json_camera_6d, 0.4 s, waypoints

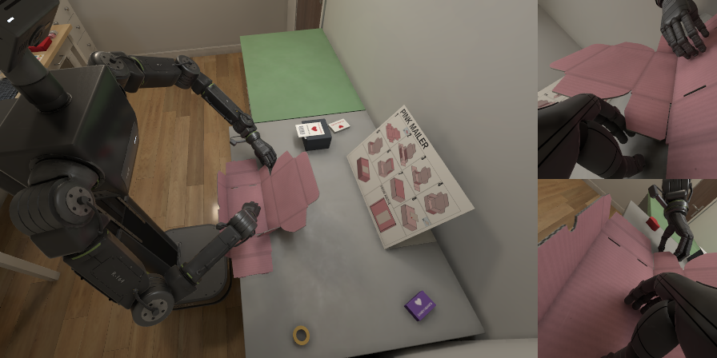R -75 149 931, 3 55 83, 10 -83 55, 66, tips 13 -1 104, 17 77 105, 3 78 104, -11 79 102, -23 78 90. L -10 -56 1061, 30 78 55, -57 -32 76, 22, tips 12 -22 104, 17 -57 105, 3 -57 105, -11 -57 102, -23 -59 92. Base. Camera 867, -3 -56 -83
{"right": {"position": [-0.075, 0.149, 0.931], "rotation": [-0.994, -0.071, 0.081, 0.104, -0.832, 0.546], "gripper": 0.066, "thumb": [0.013, -0.001, 0.104], "index": [0.017, 0.077, 0.105], "middle": [0.003, 0.078, 0.104], "ring": [-0.011, 0.079, 0.102], "little": [-0.023, 0.078, 0.090]}, "left": {"position": [-0.010, -0.056, 1.061], "rotation": [-0.767, 0.541, -0.345, -0.566, -0.320, 0.760], "gripper": 0.022, "thumb": [0.012, -0.022, 0.104], "index": [0.017, -0.057, 0.105], "middle": [0.003, -0.057, 0.105], "ring": [-0.011, -0.057, 0.102], "little": [-0.023, -0.059, 0.092]}, "base": [0.000, 0.000, 0.000]}

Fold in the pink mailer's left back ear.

{"right": {"position": [-0.076, 0.157, 0.941], "rotation": [-0.994, -0.072, 0.077, 0.103, -0.826, 0.555], "gripper": 0.065, "thumb": [0.012, 0.001, 0.105], "index": [0.018, 0.077, 0.106], "middle": [0.003, 0.077, 0.105], "ring": [-0.011, 0.080, 0.102], "little": [-0.023, 0.080, 0.090]}, "left": {"position": [-0.057, -0.045, 1.015], "rotation": [-0.626, 0.654, -0.425, -0.691, -0.213, 0.691], "gripper": 0.024, "thumb": [0.013, -0.022, 0.104], "index": [0.017, -0.057, 0.105], "middle": [0.003, -0.058, 0.105], "ring": [-0.011, -0.057, 0.102], "little": [-0.023, -0.060, 0.092]}, "base": [0.000, 0.000, 0.000]}
